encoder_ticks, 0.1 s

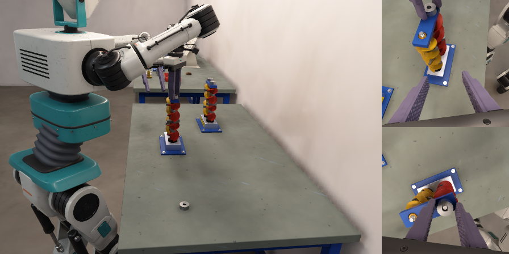R joints 123 29 -118 100 -63 77 134, 448 -129 254, 0 0 -100, -96 -29 0, 40. L joints 86 26 -81 69 -61 85 -73, 509 40 234, -25 -53 -81, -91 42 0, 67. Torso joints 364. Base. Camera -541 -990 629, 74 57 -37, 62 -78 5
3450,2381,711,3187,1335,2920,3572,40,3031,2348,1132,2828,1349,3018,1220,67,364,0,0,2048

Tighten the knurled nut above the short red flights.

3425,2390,742,3186,1313,2940,3303,40,3030,2348,1132,2828,1349,3018,1220,67,364,0,0,2048
